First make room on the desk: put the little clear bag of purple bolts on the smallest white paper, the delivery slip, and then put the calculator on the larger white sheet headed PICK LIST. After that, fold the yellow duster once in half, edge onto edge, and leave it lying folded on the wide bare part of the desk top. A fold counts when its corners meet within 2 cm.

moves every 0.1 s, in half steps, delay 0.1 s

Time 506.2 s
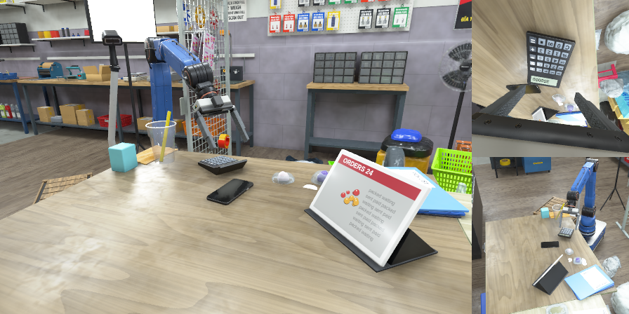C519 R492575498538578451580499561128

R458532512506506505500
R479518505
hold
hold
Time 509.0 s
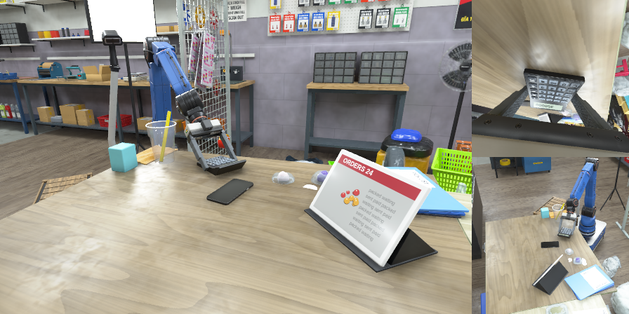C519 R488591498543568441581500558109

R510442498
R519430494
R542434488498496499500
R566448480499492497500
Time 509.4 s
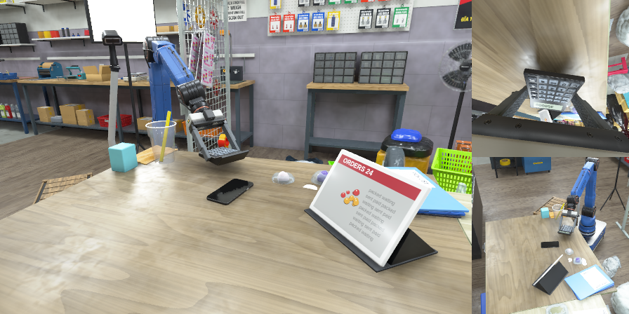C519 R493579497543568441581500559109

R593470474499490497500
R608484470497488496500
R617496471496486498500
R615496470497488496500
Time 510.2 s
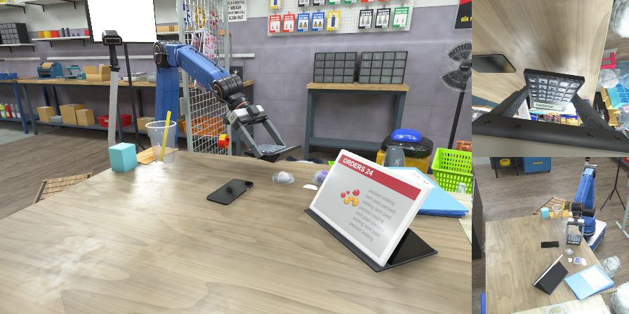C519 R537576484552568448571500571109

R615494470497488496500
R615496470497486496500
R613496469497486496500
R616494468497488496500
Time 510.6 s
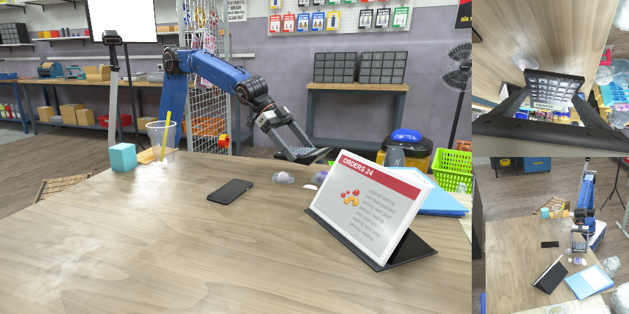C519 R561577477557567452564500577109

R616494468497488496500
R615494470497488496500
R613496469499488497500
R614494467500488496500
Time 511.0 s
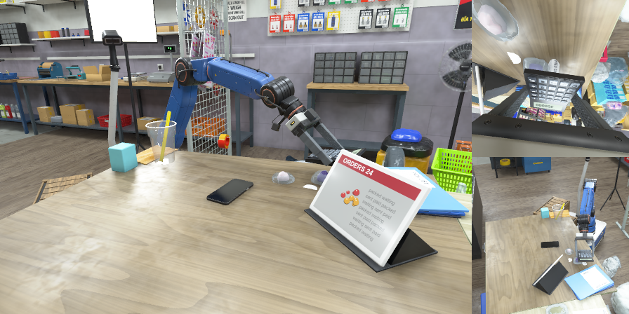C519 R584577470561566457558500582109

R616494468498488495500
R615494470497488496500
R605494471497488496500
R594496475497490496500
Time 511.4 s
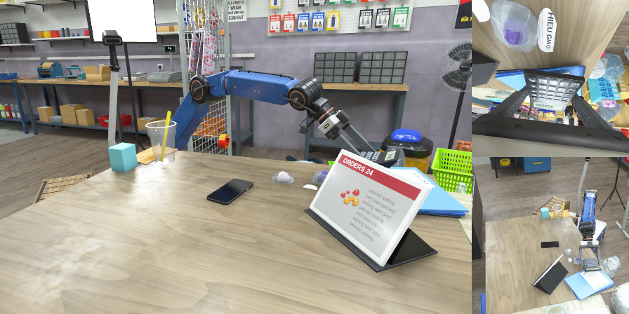C519 R607577464565566462550500586109

R570494482498494495500
R546492490497496496500
R519490494
hold
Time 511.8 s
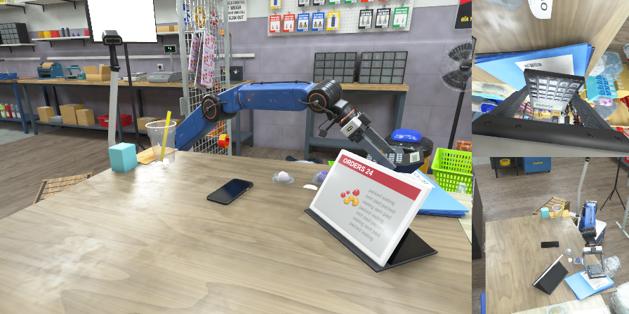C519 R618577461567564464547500588109

hold
hold
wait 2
R498492499
hold
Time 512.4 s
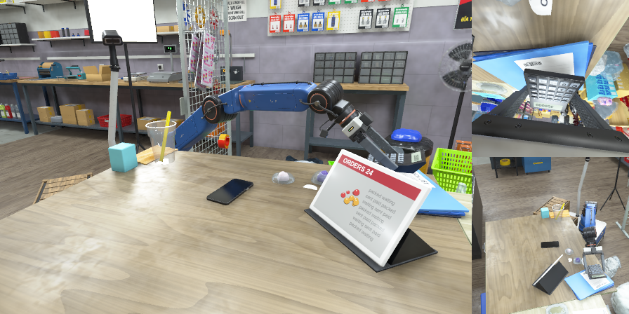C519 R619577461567564463547500588109

hold
hold
R498506499502496501500
R500520500502492501500
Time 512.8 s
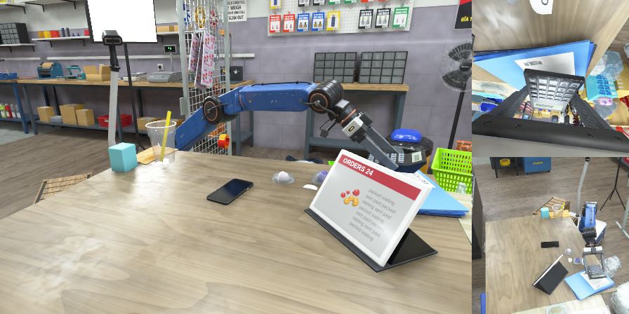C519 R619577461567564464547500588109

R501532498503492504500
R500526500501494503500
R497524501503496504500
R497518501501498503519
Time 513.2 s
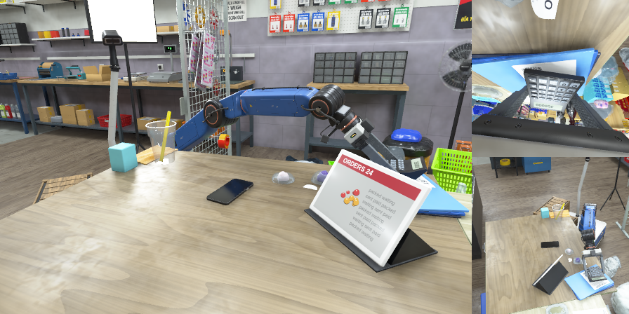C519 R619584460568566468543500590109

R497512501501498503500
hold
R497498501
hold
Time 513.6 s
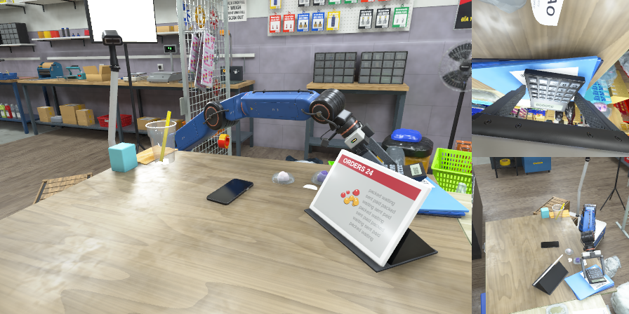C519 R619586460567568469542500591128

hold
hold
R491484504
R479468510
R465444516
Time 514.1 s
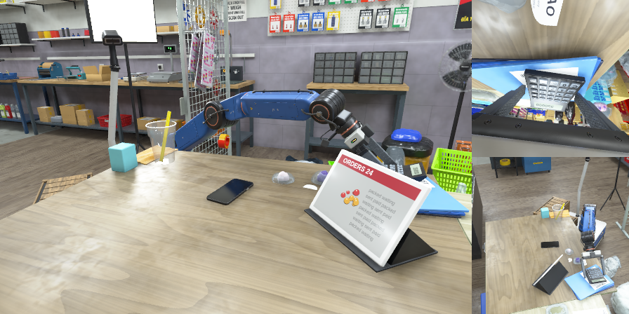C519 R618585460567568469542500591128

R453430521
R440428525502500501500
R424436528503500504500
R403448531503500506500
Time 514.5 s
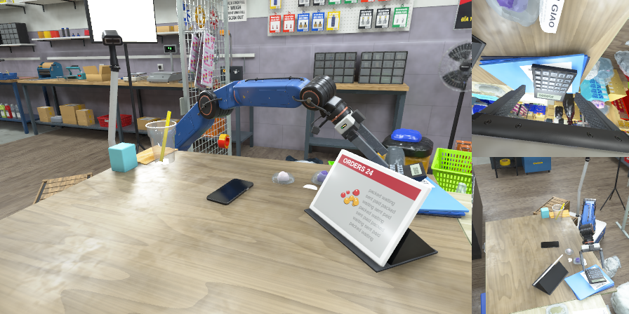C519 R609573465567568469542500591128

R386458533504500509500
R373464536503500511500
R372468537505498512500
R371468536505498512500
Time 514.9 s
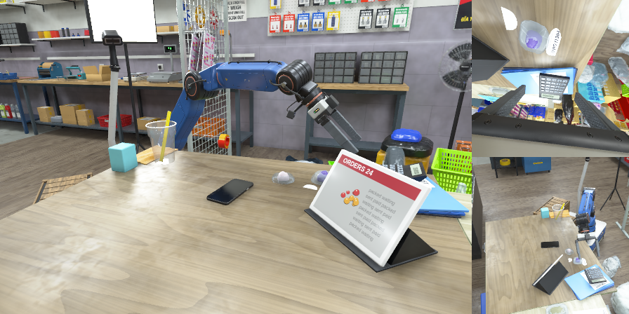C519 R586566472563572471542500591128

R371470536505498512500
R371468536505500512500
R371468536507500513500
R371468536507498513500
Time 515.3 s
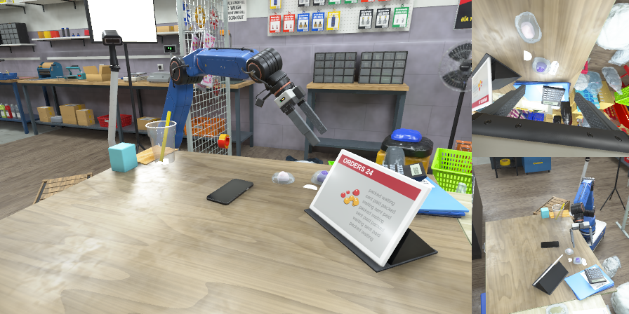C519 R560560479559577474541500591128

R371468536505498512500
R371468536505500512500
R372468535504500513500
R372468535504498513500
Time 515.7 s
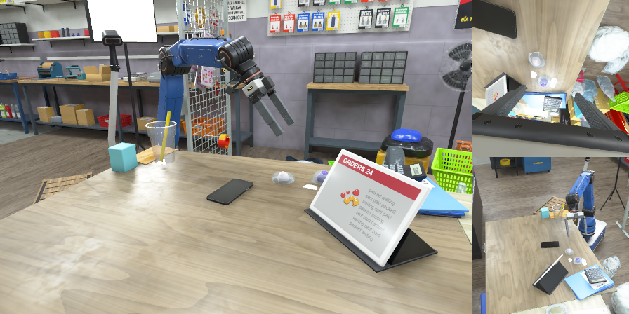C519 R535555487553581477541500591128

R370468534505498512500
R369468536507500513500
R371468536507500513500
R372468535505500512500
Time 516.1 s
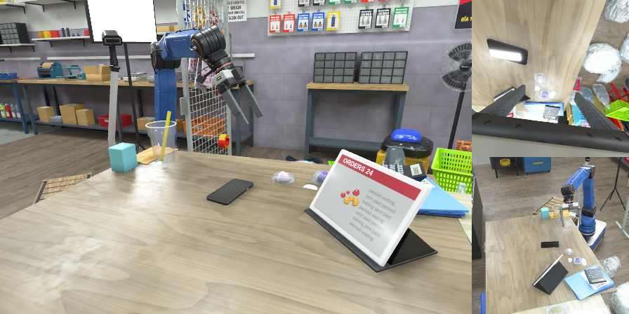C519 R509549494547586480540500592128

R370468534505498512500
R369466536504498513500
R369468536504500513500
R370468534505500512500
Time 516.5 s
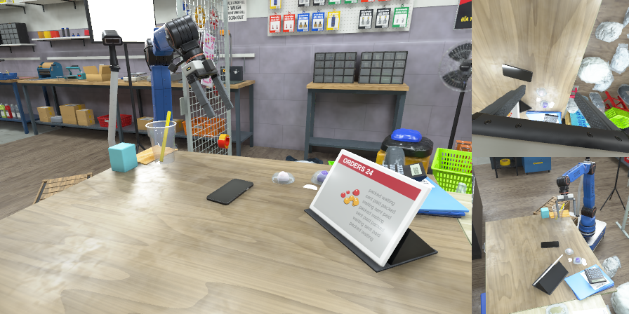C519 R484544502541590483539500592128

R370468534505500512500
R370468534505498512500
R369470536504498513500
R367478535506500514500
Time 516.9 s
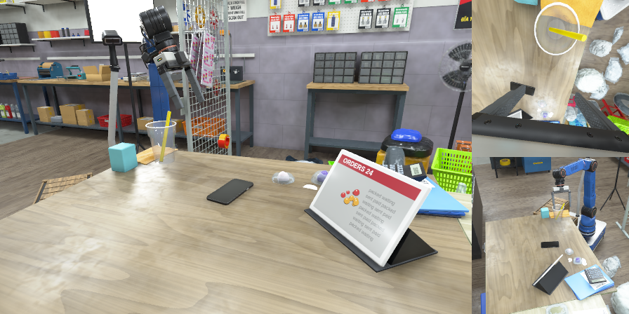C519 R458538509535593486538500592128

R366488536506500514500
R367506535506500514500
R370526534506500514460
R377548533506500514460
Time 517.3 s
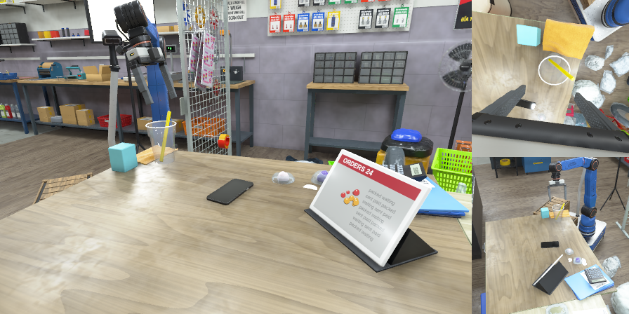C519 R432538517527596489538500592128

R385564530506498514460
R403572526504498513500
R422570520503500511463
R445556514503500508500
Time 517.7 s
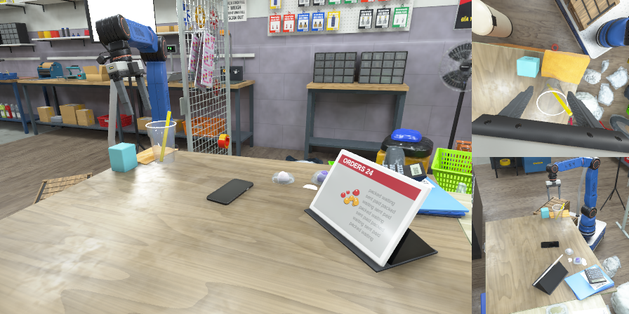C519 R412551523520598492537500593088

R462538507503500508500
R480516503
hold
hold
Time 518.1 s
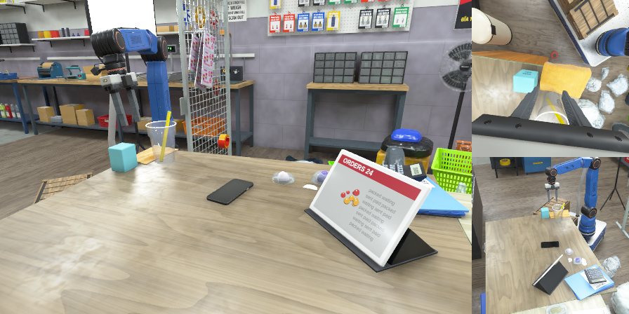C519 R405559524516598494537500593061

hold
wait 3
R497498501
R499500502
hold
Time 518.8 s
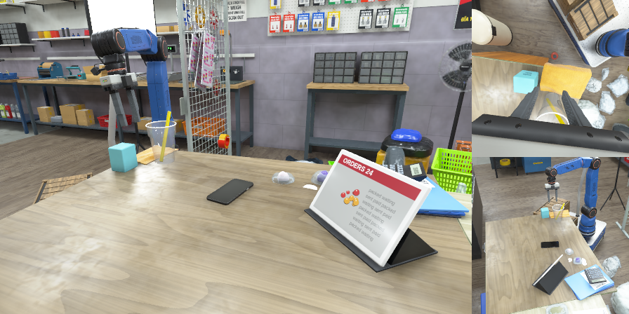C519 R405559524516599494537500593061

hold
hold
R497512501
R496532498
R497560496500502500500
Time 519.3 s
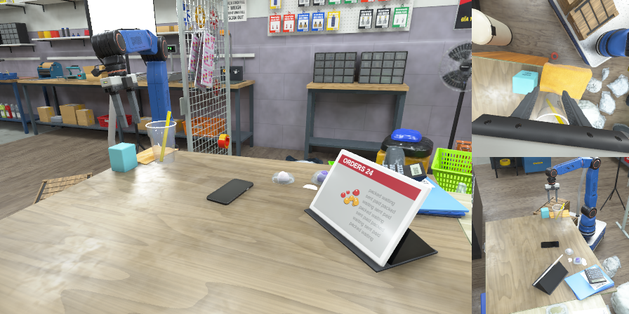C519 R405562524516599494537500593061

R499582497500504500500
R499592497
R498590499498504499500
R498578499
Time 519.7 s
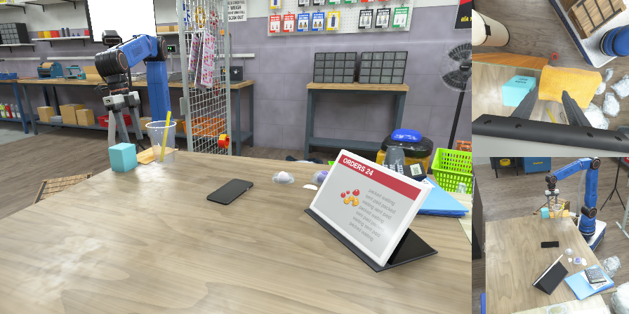C519 R406580523516599494539500592061

R497564501
R498548499500500500500
R497536501
R497518501
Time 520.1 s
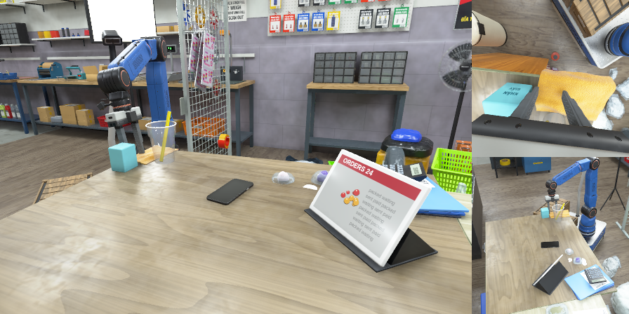C519 R406592523516598493540500592061

hold
R499498502
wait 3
R497500501
R497500501500500500490
R499500502500500500490
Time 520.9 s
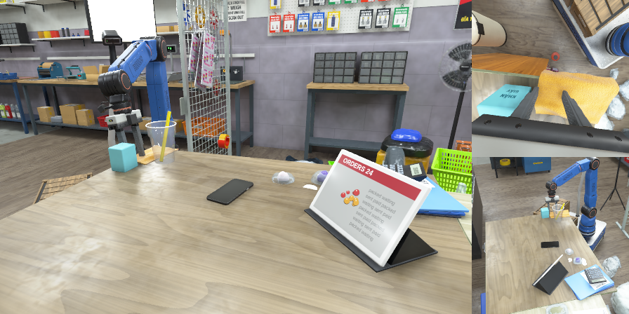C519 R406593523516598493540500592061

R499500502500500500490
R497500501500500500490
R498500499500500500490
R497500501500500500490
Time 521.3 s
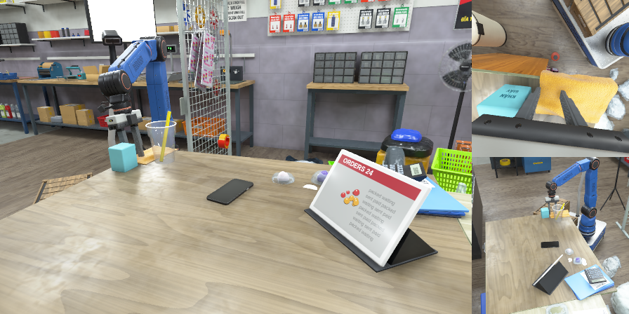C519 R406593523516599493540500592042

R497500501500500500490
R499500502500500500490
R499500502500500500490
R499500502500500500490
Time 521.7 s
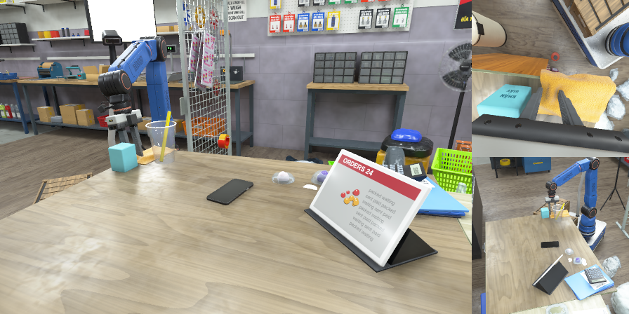C519 R406593523516599493540500592041

hold
R498500499500500500490
R498500499500500500490
R497500501499500497490
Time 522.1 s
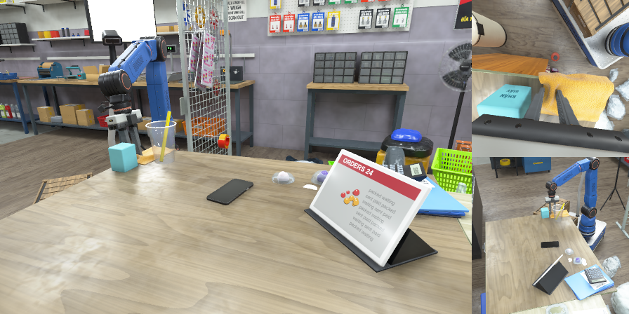C519 R406593523515599493540500592031

hold
R499500502500500500490
R499500502500500500490
R500500500500500500494
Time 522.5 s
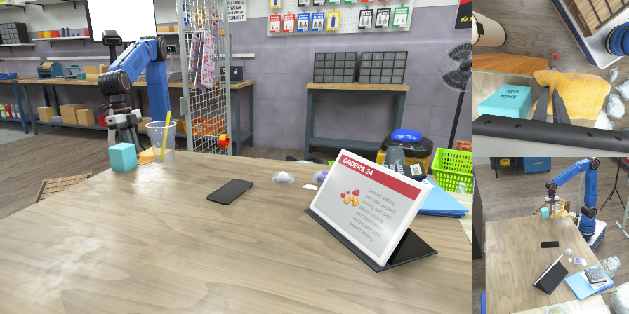C519 R406593523516598493540500592011

R497500501500500500494
hold
hold
hold
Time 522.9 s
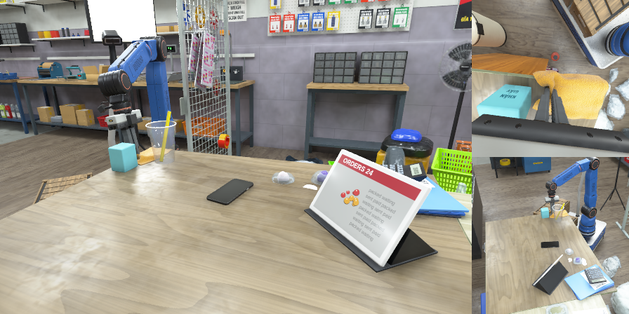C519 R406593523516598493540500592006

hold
hold
hold
hold
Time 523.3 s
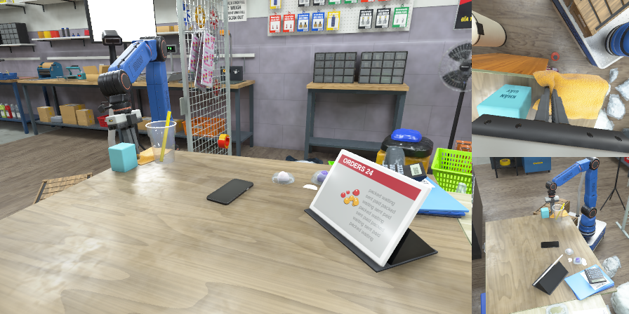C519 R406593523516598493540500592006

hold
hold
hold
hold
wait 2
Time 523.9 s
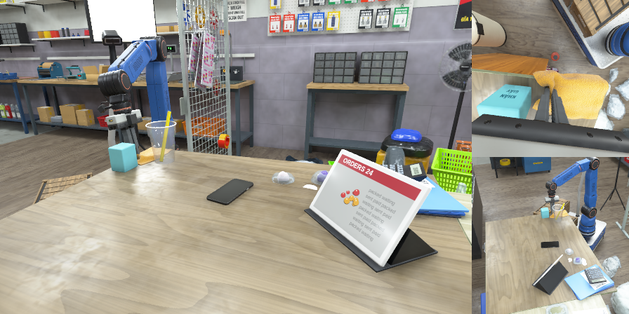C519 R406593523516598493540500592006

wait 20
R499482502
R500464504
R503436508
R502414510
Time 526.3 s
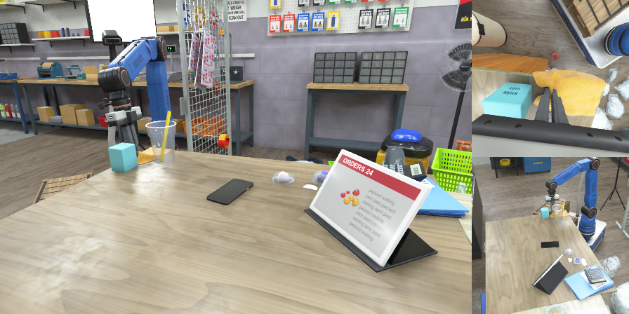C519 R406586524516598493540500592006

R501398512
R501396512
R498392508500498500500
R495390504501496503500
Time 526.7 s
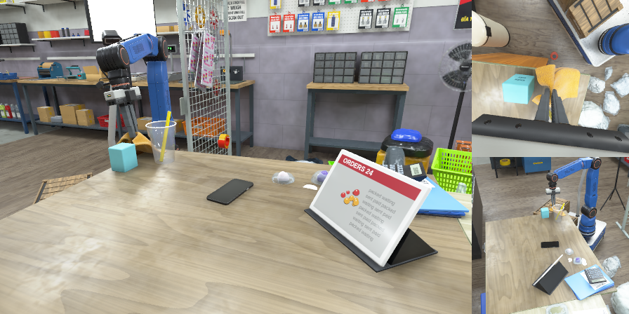C519 R406566526516599493540500592006

R492388498503494504500
R490386493503494506500
R488388480505494507500
R492396467504492509500
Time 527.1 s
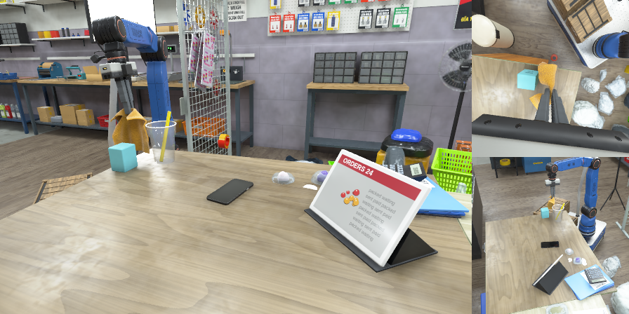C519 R405543525512599495536500593006

R501418437504492509490
R510442415503492508500
R518472397503492506500
R522490392503492506500
